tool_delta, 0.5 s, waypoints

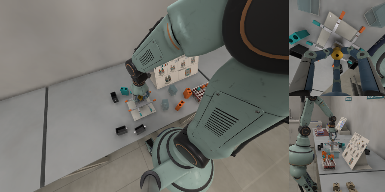R -26 519 288, 0 100 -1, 43 -1 -90, 25, tips 0 -20 146, 19 11 146, -18 10 146. Base. Camera 665, 0 87 50, 100 0 0

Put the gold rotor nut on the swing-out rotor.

R500500506500500501486t500515493i480488489m518489489 B499500500
